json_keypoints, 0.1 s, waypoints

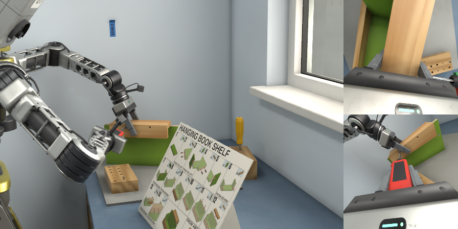R 391 -20 183, 50 85 -16, 75 -52 -41, 42. L 524 123 159, 35 -24 -91, -59 -81 -1, 76. Base. Camera -93 -1554 613, 41 89 -22, 91 -42 -3
{"right": {"points": [331.1, -122.4, 203.1, 368.1, -4.3, 196.2, 414.3, -36.5, 170.7]}, "left": {"points": [482.7, 151.6, 268.1, 496.1, 84.2, 158.7, 552.2, 161.6, 159.6]}, "base": [0.0, 0.0, 0.000]}

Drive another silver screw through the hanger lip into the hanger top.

{"right": {"points": [334.5, -115.8, 205.1, 375.9, -0.5, 196.7, 414.3, -27.6, 174.7]}, "left": {"points": [475.9, 140.3, 267.2, 499.3, 87.5, 158.4, 532.2, 132.3, 158.0]}}
